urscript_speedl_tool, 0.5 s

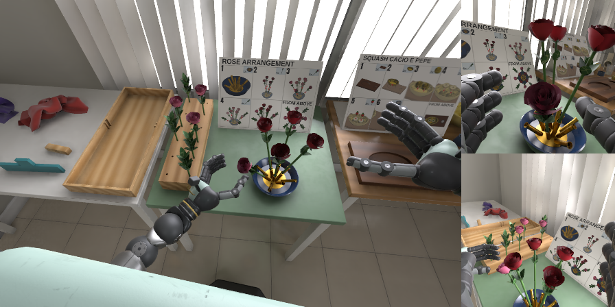R 288 331 288, -73 7 68, 67 -14 73, 126, tips 0 -75 145, 23 74 147, 0 74 147, -23 74 147. L 2 549 349, 69 -7 72, 71 -8 -70, 76, tips 0 48 145, 23 -44 147, 0 -45 147, -23 -45 146. Base. Camera 739, 0 80 60, 100 0 0

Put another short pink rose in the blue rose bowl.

speedl(in_tool([0.000, 0.000, 0.000, 0.00, 0.00, 0.00]), a=5) # right
rq_move(0) # right
set_thumb([0.000, 0.000, 0.000]) # right
set_index([0.000, 0.000, 0.000]) # right
set_middle([0.000, 0.000, 0.000]) # right
set_ring([0.000, 0.000, 0.000]) # right
speedl(in_tool([0.139, -0.150, 0.064, 0.17, -0.22, 0.08]), a=5) # left
rq_move(106) # left
set_thumb([0.000, 0.000, 0.000]) # left
set_index([0.000, 0.000, 0.000]) # left
set_middle([0.000, 0.000, 0.000]) # left
set_ring([0.000, 0.000, 0.000]) # left
set_base([0.000, 0.000, 0.000])
